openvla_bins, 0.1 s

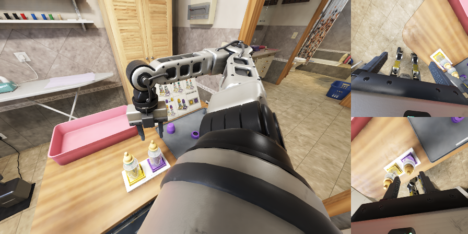R -82 64 411, 0 78 62, 98 -13 16, 52. L -341 133 158, 0 78 63, 45 -56 70, 110. Base. Head -63 39. Camera 507, 0 -78 -62

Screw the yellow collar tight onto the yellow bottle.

137 122 134 128 132 132 120 128 128 128 128 128 128 255 128 128 128 128 128
